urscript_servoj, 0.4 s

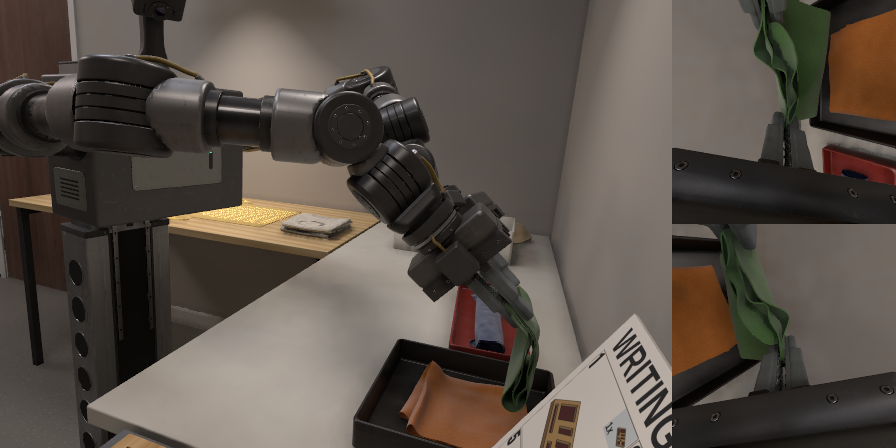R joints 95 10 -99 55 -41 -10 27, 825 -62 963, 69 29 -66, 65 15 75, 5. L joints 104 1 -118 65 -46 -20 57, 787 41 961, 76 -6 -65, -64 12 -76, 4. Torso joints 654. Base. Camera 919 -576 1161, -55 81 -22, 82 57 5
servoj([1.6512, 0.1740, -1.7230, 0.9526, -0.7100, -0.1807, 0.4798]) # right
rq_move(243) # right
servoj([1.8226, 0.0208, -2.0652, 1.1413, -0.8103, -0.3417, 1.0003]) # left
rq_move(246) # left
set_torso([0.654])
set_base([0.000, 0.000, 0.0000])

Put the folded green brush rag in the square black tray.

servoj([1.6053, 0.1473, -1.7406, 0.8837, -0.6265, -0.1834, 0.4308]) # right
rq_move(250) # right
servoj([1.7705, 0.0078, -2.0896, 1.0868, -0.7508, -0.3781, 0.9682]) # left
rq_move(254) # left
set_base([0.000, 0.000, 0.0001])
